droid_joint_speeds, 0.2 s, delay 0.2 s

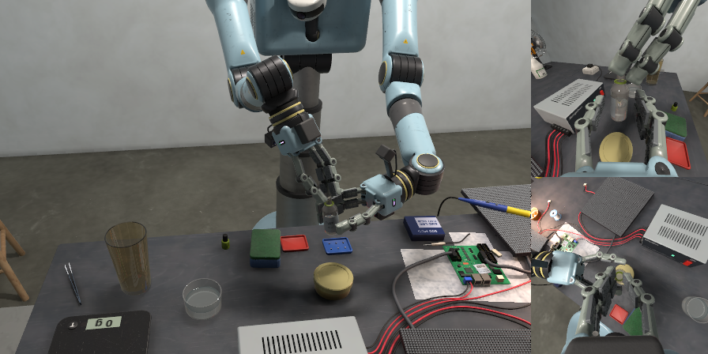R joints 42 -9 79 15 -89 -22, 663 -84 220, 44 40 -81, 53 -84 -13, 11. L joints 46 -10 33 80 -59 76, 669 -73 167, 36 -92 -15, -93 -36 -9, 50. Torso joints 467. Camera 1334 -270 696, -84 9 -54, 11 99 0

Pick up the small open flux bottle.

[0.00, 0.00, 0.00, 0.00, 0.00, 0.00, 1.00, -0.02, 0.00, 0.04, -0.01, -0.01, 0.02, 0.90, 0.000]
